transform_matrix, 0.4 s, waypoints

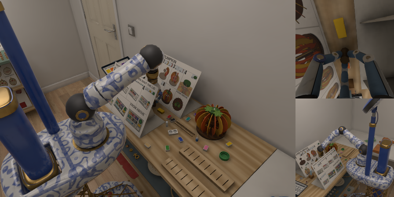R 527 158 46, 0 0 -100, -77 63 0, 16, tips 0 -16 146, 14 8 146, -14 8 146. Base. Camera -58 -645 821, 45 66 -60, 80 -60 -6
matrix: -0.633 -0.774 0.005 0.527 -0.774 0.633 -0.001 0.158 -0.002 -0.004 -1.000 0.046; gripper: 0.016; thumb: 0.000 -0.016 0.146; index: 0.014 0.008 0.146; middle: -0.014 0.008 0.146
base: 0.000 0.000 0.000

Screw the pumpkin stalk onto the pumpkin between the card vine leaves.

matrix: -0.609 -0.793 -0.001 0.539 -0.793 0.609 -0.001 0.140 0.001 0.000 -1.000 0.126; gripper: 0.001; thumb: 0.000 -0.001 0.138; index: -0.006 -0.003 0.134; middle: 0.006 -0.003 0.133
